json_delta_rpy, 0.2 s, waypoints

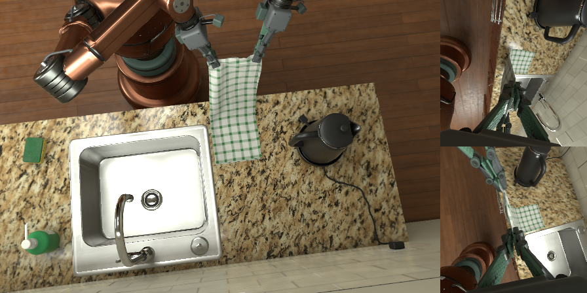R 545 -101 1220, 41 6 -91, 68 -68 26, 2. L 638 -3 1219, 7 -50 -86, 64 -64 42, 2. Camera 852 -467 2238, -12 16 -98, 79 62 0

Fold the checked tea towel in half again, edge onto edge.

{"right": {"position": {"x": 16.2, "y": -24.3, "z": -39.9}, "rotation": {"roll": -0.2, "pitch": 0.1, "yaw": 0.0}, "grip": 0.00}, "left": {"position": {"x": 16.0, "y": -23.0, "z": -39.8}, "rotation": {"roll": 2.3, "pitch": -2.6, "yaw": 1.8}, "grip": 0.00}}
